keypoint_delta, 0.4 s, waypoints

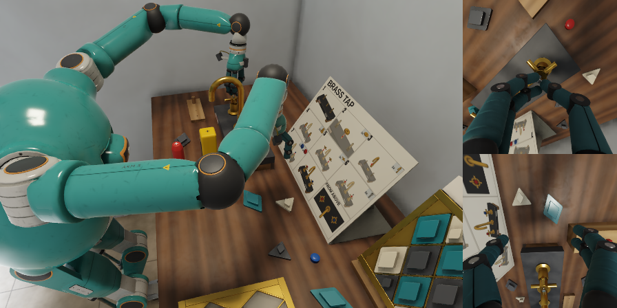R 86 541 610, 0 100 0, -97 0 -22, 104, tips 0 -61 146, 12 60 147, -12 60 147. L 3 539 987, -7 100 -7, 52 10 85, 0, tips 0 9 145, 12 -9 147, -12 -3 145. Base. Camera 692, -1 65 76, 100 2 0

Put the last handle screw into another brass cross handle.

R500500500t500500500i500500500m500500499 L500502500t500495498i500509496m500500500 B500500500
